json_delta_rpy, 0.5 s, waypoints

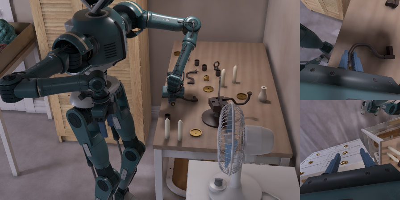R 316 -376 1071, 9 2 -100, -29 96 -1, 60. L 291 214 846, -28 41 -87, 88 46 -6, 13. Base. Camera 1048 -1286 1940, -43 72 -54, 87 49 -3

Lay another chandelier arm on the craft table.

{"right": {"position": {"x": -0.1, "y": -0.1, "z": 0.0}, "rotation": {"roll": 0.0, "pitch": 0.4, "yaw": -0.5}}, "left": {"position": {"x": 0.2, "y": -1.0, "z": -7.0}, "rotation": {"roll": -0.1, "pitch": -0.8, "yaw": 0.0}, "grip": 0.08}}
